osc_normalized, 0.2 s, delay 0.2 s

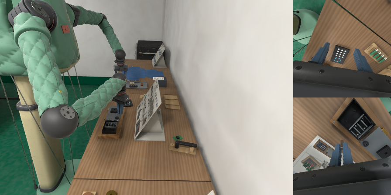R 462 -144 155, 0 0 -100, -82 58 0, 7. L 402 396 180, 0 0 -100, 94 34 0, 64. Base. Camera 604 -1183 745, 1 91 -42, 100 0 3

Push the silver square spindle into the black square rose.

[-0.150, 0.279, -0.079, 0.002, 0.001, 0.286, 1.00, 0.000, 0.000, 0.000, 0.000, 0.000, 0.000, -0.16, 0.000, 0.000, 0.000]
